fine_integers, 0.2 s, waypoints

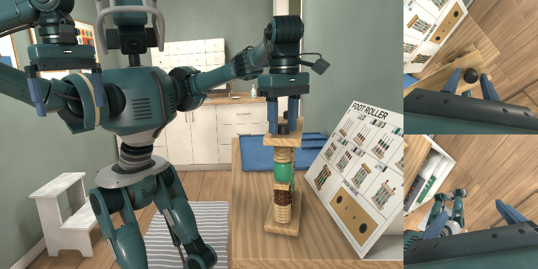R 259 -326 345, 0 0 -100, 0 -100 0, 110. L 566 10 259, -1 -2 -100, -37 -93 2, 45. Base. Camera 841 -560 408, -66 71 -25, 74 67 -7
25913,-32596,34547,-31413,-2,-9,11000,56598,1014,25901,30686,-5838,-52,4489,0,0,0

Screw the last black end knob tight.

25922,-32594,34549,-31414,0,-12,11000,56622,1020,25953,31061,-3274,-27,4489,12,21,-2
